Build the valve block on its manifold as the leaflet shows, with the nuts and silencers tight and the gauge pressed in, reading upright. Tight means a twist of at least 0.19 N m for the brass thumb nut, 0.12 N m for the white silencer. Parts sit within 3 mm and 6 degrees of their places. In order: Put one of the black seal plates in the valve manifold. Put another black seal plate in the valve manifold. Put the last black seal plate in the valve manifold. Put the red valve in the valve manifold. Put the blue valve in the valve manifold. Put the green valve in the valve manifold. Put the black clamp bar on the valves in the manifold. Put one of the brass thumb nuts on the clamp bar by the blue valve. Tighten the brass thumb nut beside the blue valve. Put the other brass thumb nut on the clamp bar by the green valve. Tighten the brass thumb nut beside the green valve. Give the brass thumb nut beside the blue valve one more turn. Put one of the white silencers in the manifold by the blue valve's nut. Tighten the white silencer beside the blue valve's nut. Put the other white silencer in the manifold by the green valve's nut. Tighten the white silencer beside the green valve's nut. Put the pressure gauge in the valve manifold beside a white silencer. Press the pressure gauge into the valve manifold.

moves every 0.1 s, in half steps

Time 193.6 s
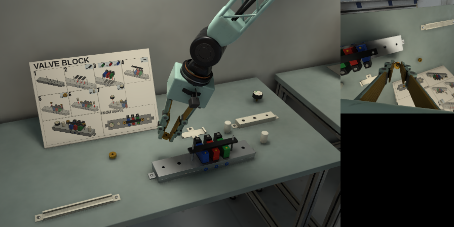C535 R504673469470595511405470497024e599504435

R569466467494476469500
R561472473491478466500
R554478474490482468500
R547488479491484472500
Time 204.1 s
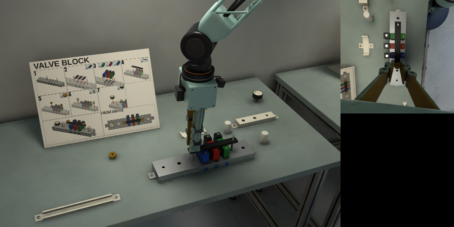C535 R522676461500600500514500401023e598505434

R500500500500580500500
R501500501500580500500
R501500501500580500500
R500500500500580500500
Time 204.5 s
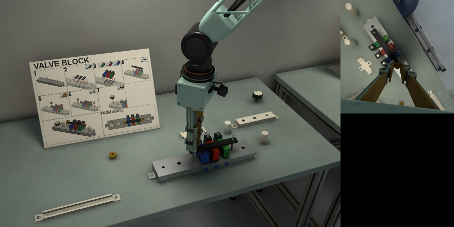C535 R522676461500600500454500411023e598505434

R500500500500580500500
R500500500500580500500
R501500501500582500500
R501500501500582500500
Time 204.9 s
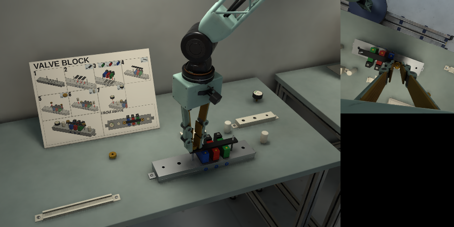C535 R522676461500600500411500455023e598505434

R501500501500580500500
R500500500500580500500
R501500501500580500500
R501500501500580500500
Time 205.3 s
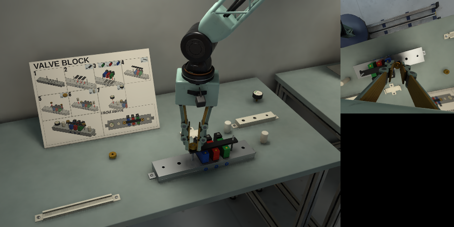C535 R522676461500600500401500515023e598505434

R501500501500580500500
R501500501500580500500
R501500501500580500500
R501500501500580500500
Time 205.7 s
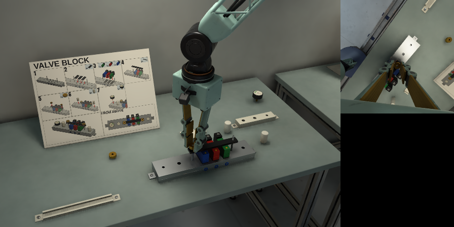C535 R522676461500600500428500570023e598505434

R501500501500582500500
R501500501500582500500
R501498501500580500500
R501498501500580500500
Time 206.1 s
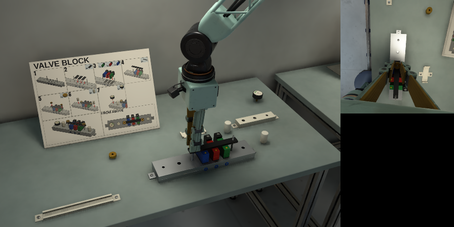C535 R522676461500600500483500599023e598505434

R503498500500576500510
R501498501500548500500
R501498501501518499500
hold
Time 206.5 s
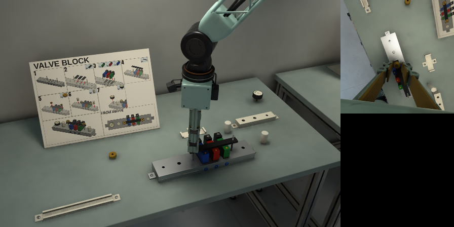C535 R522676461500600500513500599033e598505434

hold
hold
R500502500500464500500
R500502500500430500500
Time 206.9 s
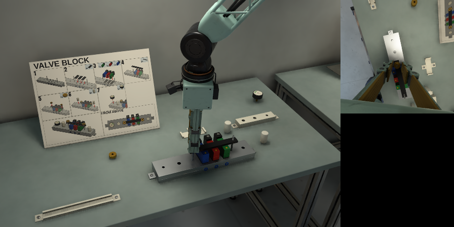C535 R522676461500600501494499600033e598505434

R500500500500420500500
R501498499500420500500
R500500500500418500500
R500500500500418500500
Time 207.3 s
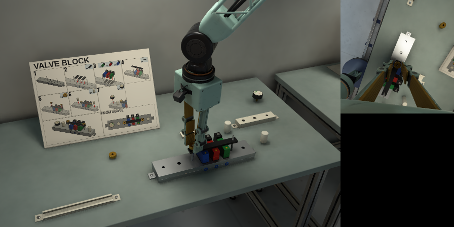C535 R522676461500600501437499578033e598505434

R500500500500420500500
R500500500500420500500
R500502500500420500500
R500502500499420499500
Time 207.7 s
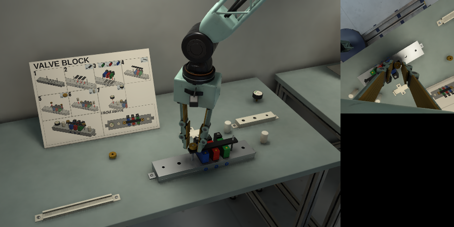C535 R522676461500600501406499534033e598505434

R500500500500420500500
R499500501500420500500
R500498500500420500500
R500500500500420500500
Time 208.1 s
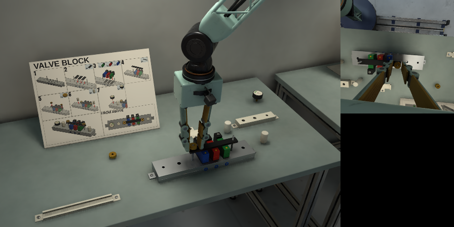C535 R522676461500600500406500466033e598505434

R501500499500420500500
R500500500500420500500
R500500500500420500500
R500500500500420500500
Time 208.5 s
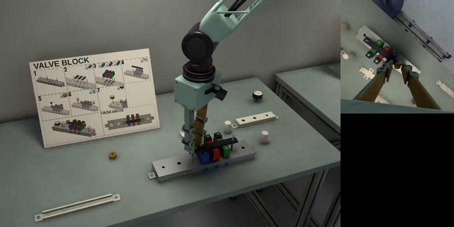C535 R522676461499600500444500417033e598505434

R500500500500420500500
R500502500500420500500
R500500500500420500500
R500500500500420500500
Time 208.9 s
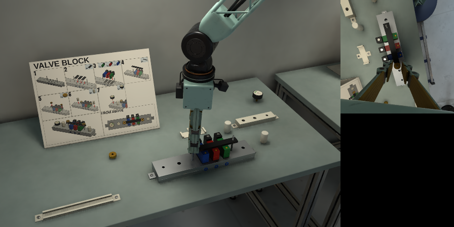C535 R522676461500600499502499400033e598505435

R500500500500418500500
R500500500501420499500
R500500500501420499500
R499500499500420500500
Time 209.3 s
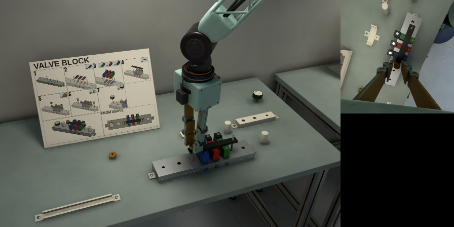C535 R522676461500600500560500420033e597505435

R500502500500420500500
R500500500500420500500
R500500500500420500500
R500500500500420500500
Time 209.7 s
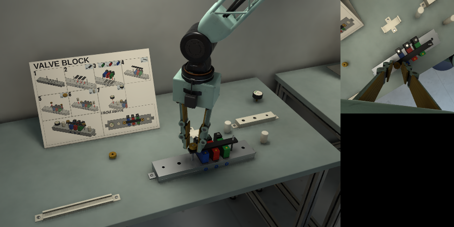C535 R522676461500600500593500463033e597505434

R500500500500420500500
R500500500500420500500
R500500500500420500500
R500500500500420500500
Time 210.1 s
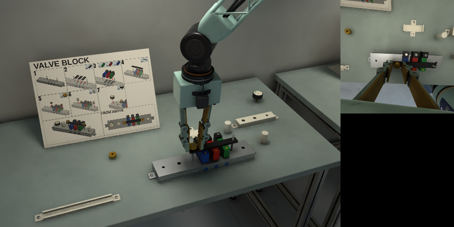C535 R522676461500600500595499531033e597505434

R500500500500438500500
R500500500500470500500
hold
hold
R500500500500502500467
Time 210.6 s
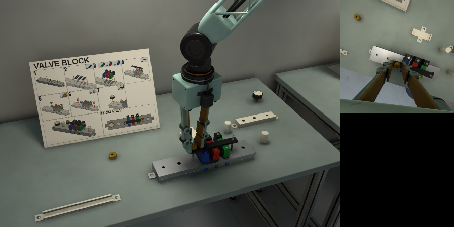C535 R522676461500600500586499551033e597505434

hold
hold
hold
R501500501
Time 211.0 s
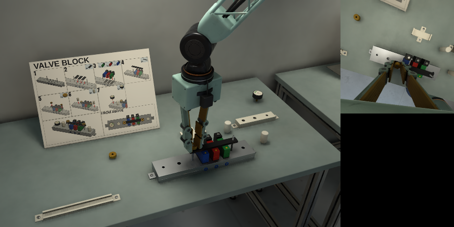C535 R522676461501600500587499550024e597505434

hold
R501500501500518500500
R501500501500552500500
R501500501500574500500
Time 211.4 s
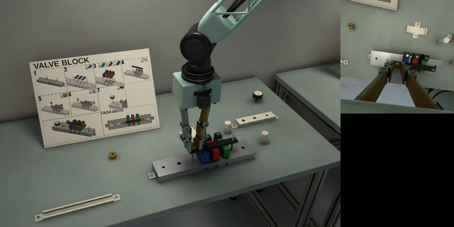C535 R522677461500600500596499527024e597505434

R501500501500582500500
R501500501500582500500
R501500501500582500500
R501500501500582500500
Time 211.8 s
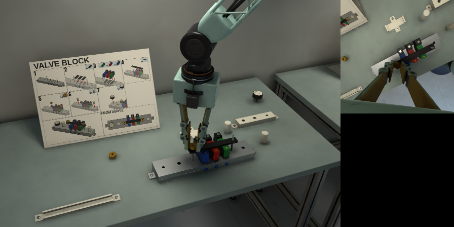C535 R522677461500600500596500473024e597505435

R501500501500582500500
R501500501500582500500
R501500501500582500500
R501500501500582500500
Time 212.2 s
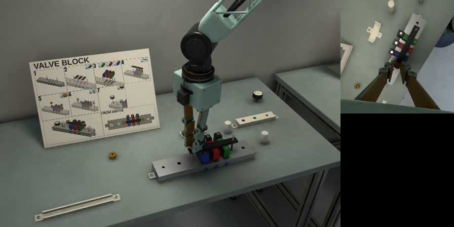C535 R522677461500600499556500417024e597505435

R503500500501582499500
R503500500501580499500
R501500501499580499500
R501500501497582500500
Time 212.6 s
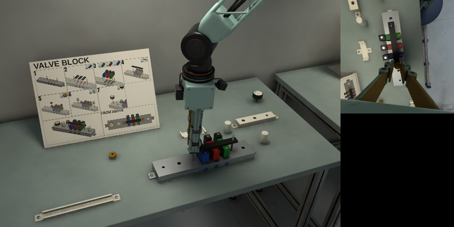C535 R522677461500600499498499400024e597505435

R501500501500582500500
R500498500501582499500
R500498500500582500500
R500498500500582500500
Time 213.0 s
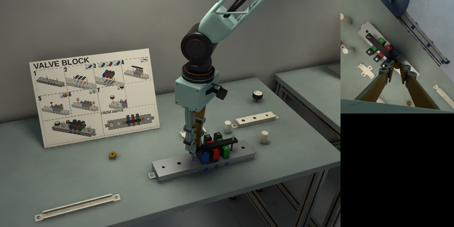C535 R522677461500600500446500416023e598505434

R500498500500582500500
R501498501500580500500
R501498501500580500500
R501498501500580500500
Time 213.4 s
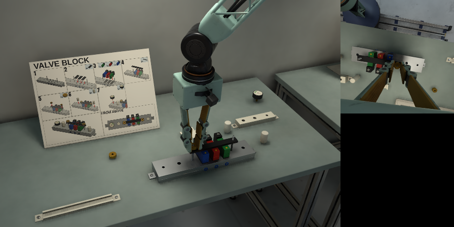C535 R522677461500600500404500471023e597505434

R501498501500580500500
R501498501500582500500
R501498501500580500500
R501498501500580500500
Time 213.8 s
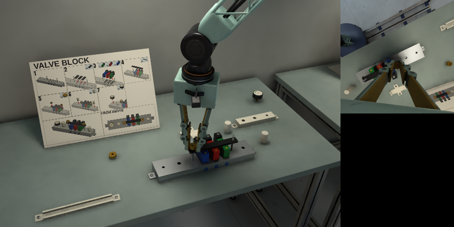C535 R522677461500600500405500532023e597505434

R501498501500580500500
R501498501500580500500
R501498501500582500500
R501498501500582500500
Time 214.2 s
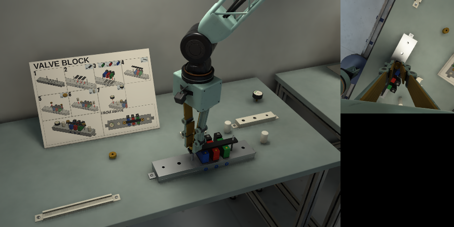C535 R522677461500600500442500581023e597505434

R501498501500580500500
R501498501500580500500
R503498500500580500500
R503498500500574500510
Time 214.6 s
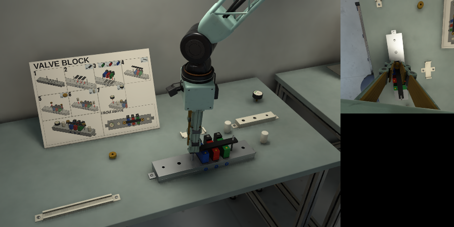C535 R522677461500600500499500600023e597505434

R503498500500546500500
R503498500500516500500
hold
hold
hold
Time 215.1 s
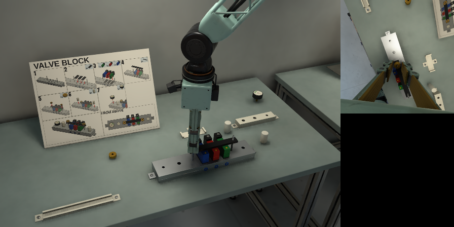C535 R522676461500600500513500599033e598505434

R500500500500464500500
R500500500500430500500
R500500500500420500500
R500500500500420500500
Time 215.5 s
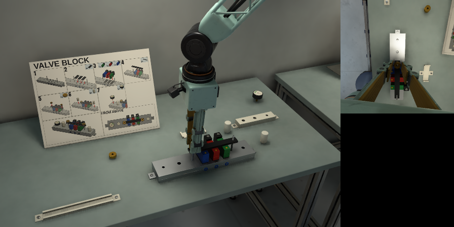C535 R522676461500600500472500596033e598505434

R500500500500420500500
R500500500500420500500
R500500500500418500500
R500500500500420500500
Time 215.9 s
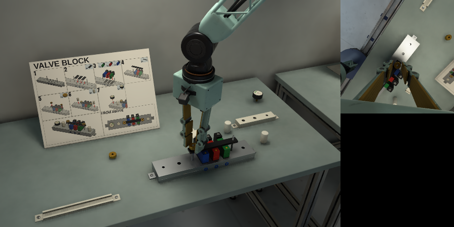C535 R522676461500600500421500561033e598505434

R500500500500420500500
R500502500500420500500
R500502500500420500500
R499500501500420500500
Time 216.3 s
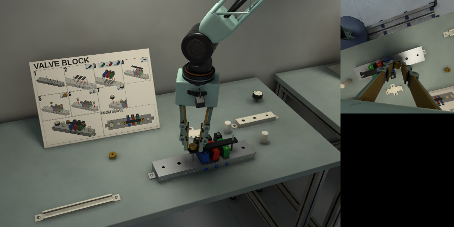C535 R522677461500600500400500504033e598505434

R499498501500420500500
R500500500500420500500
R500500500500420500500
R500500500500420500500
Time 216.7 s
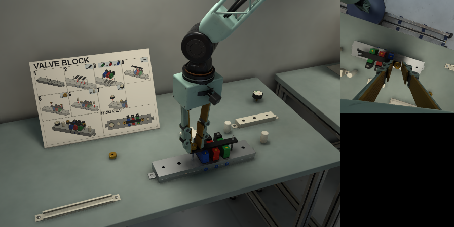C535 R522677461500600500417500445033e598505435

R500500500500420500500
R500500500500420500500
R500500500500418500500
R500500500500418500500
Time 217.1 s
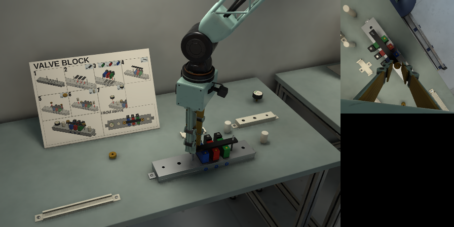C535 R522677461500600500465499406033e598505435

R500502500500420500500
R500502500500420500500
R500500500500420500500
R500498500500420500500
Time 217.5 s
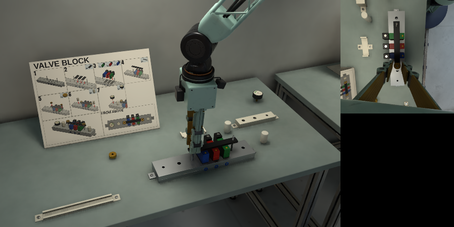C535 R522677461500600499526499403033e597506435

R500500500500420500500
R500500500500420500500
R500500500500420500500
R500500500500420500500
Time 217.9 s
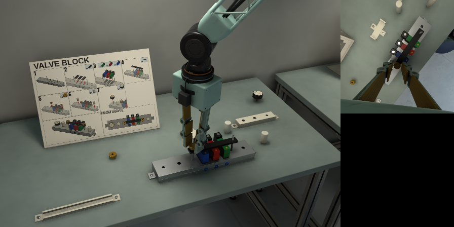C535 R522677461500600499577499436033e597506435

R500500500500420500500
R500500500500420500500
R500500500500420500500
R500502500500420500500
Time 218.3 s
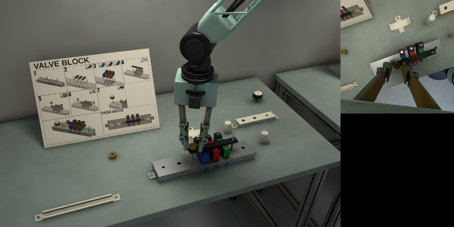C535 R522677461501600500600499493033e597506435

R500500500500420500500
R500500500500420500500
R500500500500438500500
R500500500500472500500
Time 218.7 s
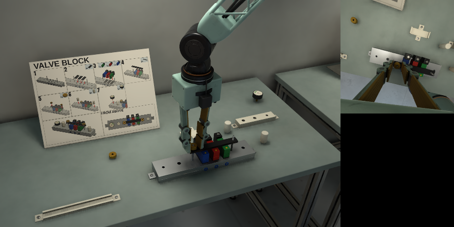C535 R522677461501600500588499548033e597506434

hold
hold
R500500500500500500467
hold
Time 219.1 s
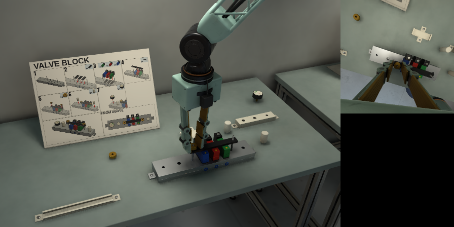C535 R522677461501600500586499550033e597506434

hold
hold
hold
hold
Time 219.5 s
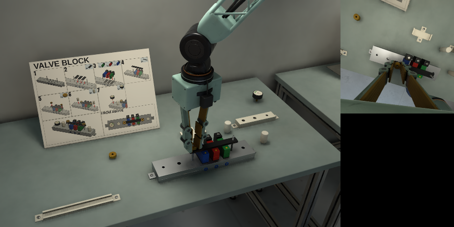C535 R522677461501600500586499550024e597506434

R501500501500520500500
R501500501500552500500
R501500501500574500500
R501500501500580500500
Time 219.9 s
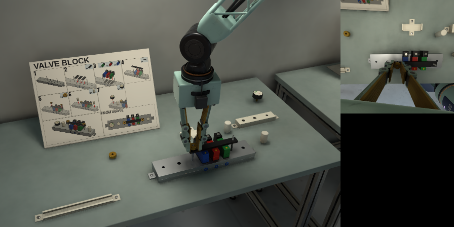C535 R522677461501600500599499511024e597506435

R501500501500582500500
R501500499500582500500
R501500499500582500500
R501500501500582500500
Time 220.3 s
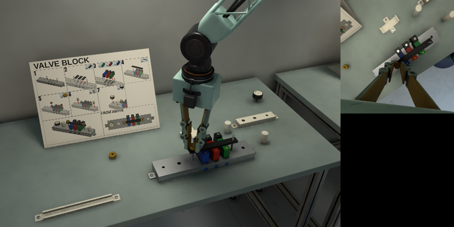C535 R522677461500600500587500451024e597506435

R501500501500582500500
R501500501500582500500
R500500500500580500500
R500500500500580500500
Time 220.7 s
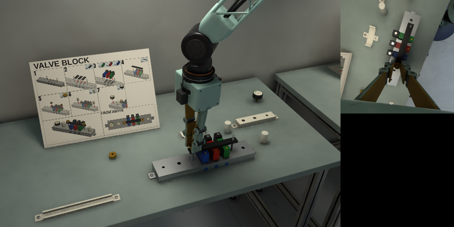C535 R522677461499600500549500413024e597505435

R500500500499582499500
R500500500499582499500
R500500500500580500500
R500500500500580500500
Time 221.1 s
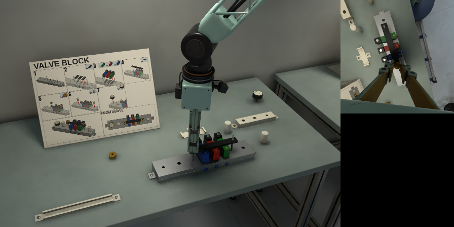C535 R522677461500600500489500401024e597505435

R500500500500580500500
R500500500499580499500
R500500500500580500500
R501500501500580500500
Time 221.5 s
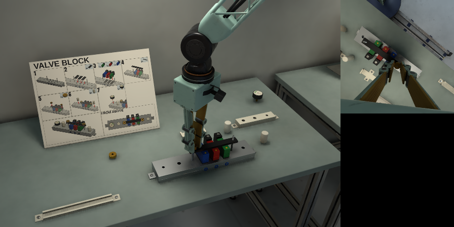C535 R522677461500600500428500431024e597505435

R501500501500580500500
R500500500500580500500
R500500500500582500500
R500500500500582500500
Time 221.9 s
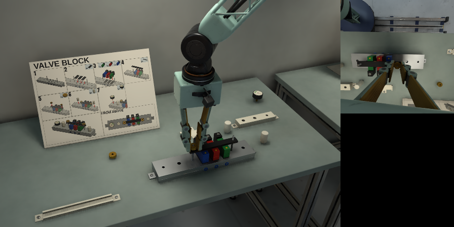C535 R522677461500600500402500478024e597505434

R501500501500580500500
R501500501500580500500
R501500501500580500500
R500500500500580500500
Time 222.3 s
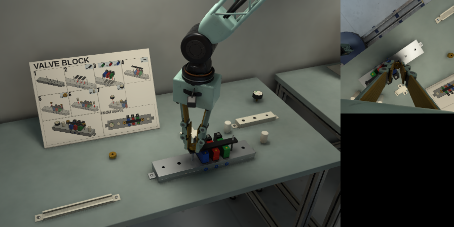C535 R522677461500600500411500546023e597505434

R500498500500580500500
R500498500500580500500
R500498500500580500500
R500498500500580500500
